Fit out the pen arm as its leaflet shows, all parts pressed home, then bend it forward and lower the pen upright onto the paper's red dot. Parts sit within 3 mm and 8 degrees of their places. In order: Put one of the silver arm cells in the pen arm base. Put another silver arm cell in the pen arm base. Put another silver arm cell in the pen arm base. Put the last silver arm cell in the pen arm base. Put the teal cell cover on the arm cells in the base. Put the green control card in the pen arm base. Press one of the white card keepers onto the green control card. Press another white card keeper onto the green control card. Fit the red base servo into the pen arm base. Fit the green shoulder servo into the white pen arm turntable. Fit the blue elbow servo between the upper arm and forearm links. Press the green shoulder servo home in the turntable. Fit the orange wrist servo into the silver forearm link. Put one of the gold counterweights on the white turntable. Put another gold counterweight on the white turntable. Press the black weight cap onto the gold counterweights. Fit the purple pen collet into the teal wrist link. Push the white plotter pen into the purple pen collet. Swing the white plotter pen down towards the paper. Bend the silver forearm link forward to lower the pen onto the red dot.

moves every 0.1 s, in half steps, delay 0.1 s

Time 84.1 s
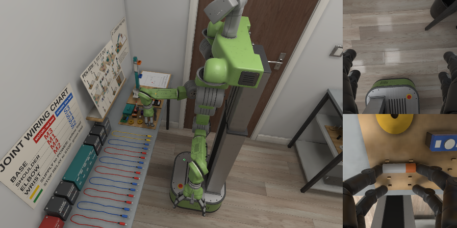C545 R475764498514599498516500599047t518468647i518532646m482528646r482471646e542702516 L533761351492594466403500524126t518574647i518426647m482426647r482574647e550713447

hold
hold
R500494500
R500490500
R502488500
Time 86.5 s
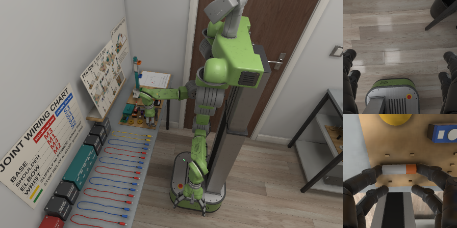C545 R477764498513599498516500599047t518469647i518532647m482527646r482473646e544703517 L533761351492594466403500524126t518574647i518426647m482426647r482574647e550713447

R500488500
R502488500
R502492500
hold
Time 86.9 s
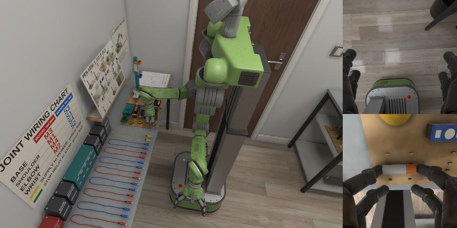C545 R477762498514599498516500599047t518469647i518532647m482526646r482474646e544702517 L533761351492594466403500524126t518574647i518426647m482426647r482574647e550713447

hold
R503490508502512500500
R506482517502526502500
R511480531504546504500
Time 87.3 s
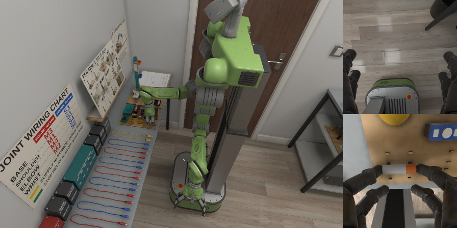C545 R477761498513599498519499598047t518469647i518532647m482526646r482474646e544702517 L533761351492594466403500524126t518574647i518426647m482426647r482574647e550713447

R514484544504562504500
R515486550504570504500
R515488550506574505500
R513488548506574503500
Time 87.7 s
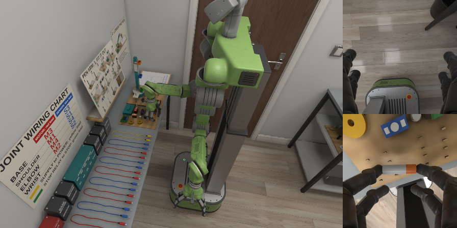C545 R479758505509599496551499586047t518469647i518532647m482526646r482474646e550703519 L533761351492594466403500524126t518574647i518426647m482426647r482574647e550713447

R513486548506574503500
R513486548506574505500
R511488547506572505500
R509490547504572504500
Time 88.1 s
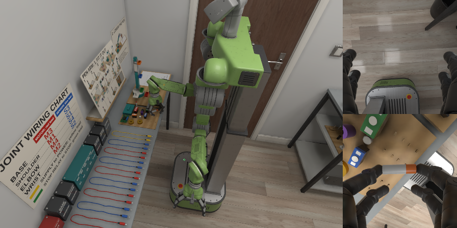C545 R482755516503600496591499541047t518469647i518532647m482526646r482474646e556705521 L533761351492594466403500524126t518574647i518426647m482426647r482574647e550713447

R507490547504574504500
R506494545502574504500
R502496544502574504500
R496496544500572504500
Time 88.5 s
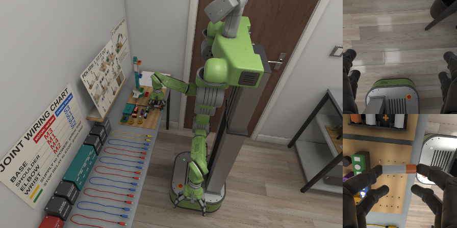C545 R484753526498600497599502489047t518469647i518532647m482526646r482474646e560707521 L533761351492594466403500524126t518574647i518426647m482426647r482574647e550713447

R494498542498572504500
R492500541495574506500
R488502539495574506500
R486502539495574506500
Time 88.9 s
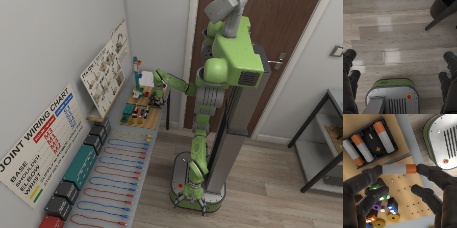C545 R482753535493600497580504440047t518469647i518532647m482526646r482474646e560709521 L533761351492594466403500524126t518574647i518426647m482426647r482574647e550713447

R484502539495574506500
R486504539495574508500
R486504539493572507500
R486502539493572507500
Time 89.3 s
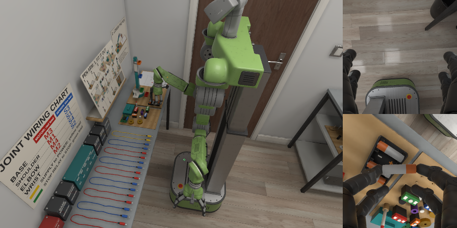C545 R480753542489599498544504410047t518469647i518532647m482526646r482474646e558711522 L533761351492594466403500524126t518574647i518426647m482426647r482574647e550713447

R486504537495570508500
R489510527497556506500
R492516517498536504500
R497512508498518502500
